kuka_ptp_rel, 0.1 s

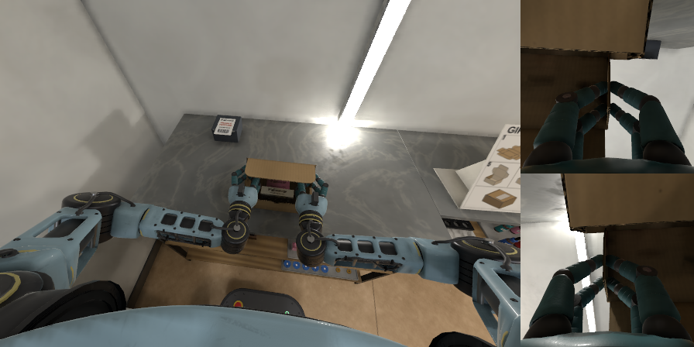R joints 47 39 -99 120 -40 -92 14, 477 -110 137, 99 -7 -14, 8 100 4, 0, tips 19 -9 129, 19 3 129, -19 5 130, -19 -8 131. L joints 48 38 -100 119 -39 -88 14, 483 91 136, 99 1 -14, -2 100 -4, 0, tips 19 8 130, 19 -4 129, -19 -5 130, -19 8 131. Torso joints 682. Base. Head 7 53. Camera 126 9 614, 60 7 -80, 12 -99 0

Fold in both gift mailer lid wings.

R: PTP_REL {A1 -0.12, A2 -0.05, A3 -0.05, A4 -0.18, A5 -0.48, A6 -0.01, A7 0.33}
L: PTP_REL {A1 -0.15, A2 0.01, A3 -0.01, A4 -0.10, A5 -0.16, A6 0.04, A7 0.08}
